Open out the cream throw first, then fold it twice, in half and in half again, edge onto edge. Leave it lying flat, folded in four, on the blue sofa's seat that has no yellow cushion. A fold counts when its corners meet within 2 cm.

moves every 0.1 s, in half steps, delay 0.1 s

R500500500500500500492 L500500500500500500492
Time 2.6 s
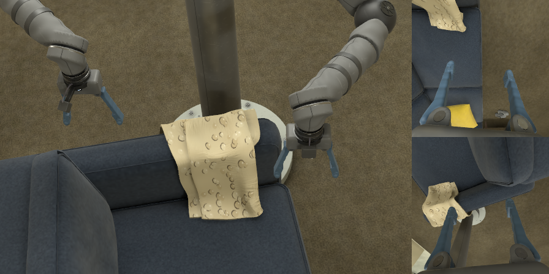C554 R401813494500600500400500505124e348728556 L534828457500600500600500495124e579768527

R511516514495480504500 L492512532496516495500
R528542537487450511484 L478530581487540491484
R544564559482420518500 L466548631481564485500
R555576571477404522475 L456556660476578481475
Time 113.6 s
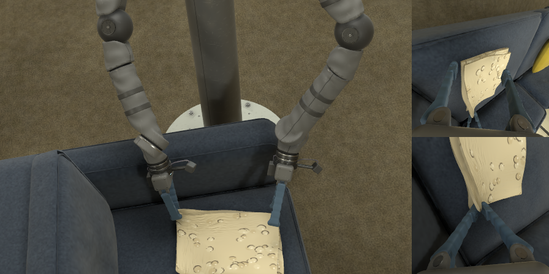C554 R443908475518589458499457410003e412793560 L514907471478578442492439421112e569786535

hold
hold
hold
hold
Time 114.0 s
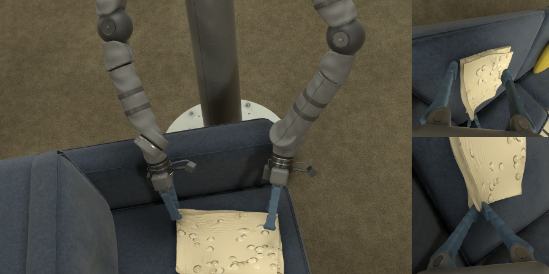C554 R443908475518589458499457410003e412793560 L512909470479578442492439421112e564787533

hold
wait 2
L500500491
L500502482e488496489
L499500475e481494484
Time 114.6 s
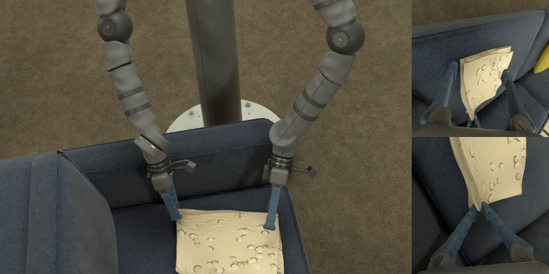C554 R443908475518589458499457410003e412793560 L512909470479578442492439421112e564787533

L499498472e479492480
L497494471e480488478
L492490471e481486476
L489488474e481484476
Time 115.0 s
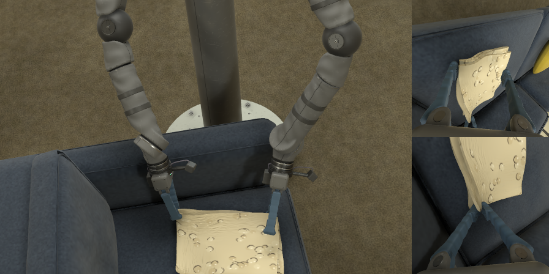C554 R443908475518589458499457410003e412793560 L512909466479578442492439421112e561786530

L489488474e481486476
L488490476
L488494476
L488498476
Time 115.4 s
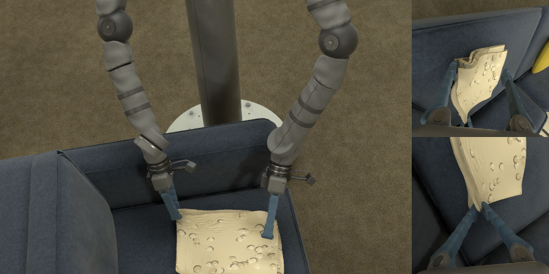C554 R443908475518589458499457409003e412793560 L510907462479578442492439421112e558784527

L487500477
L492502485
hold
L499500497
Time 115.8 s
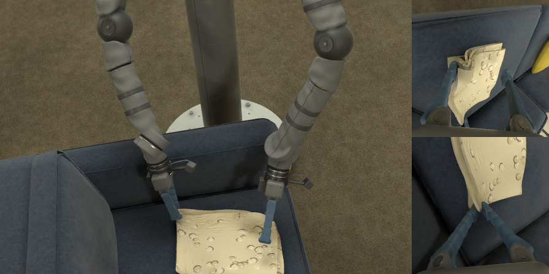C554 R443908475518589458499458409003e412793560 L508907458479578442492439421112e555784525

hold
hold
hold
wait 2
L500504500
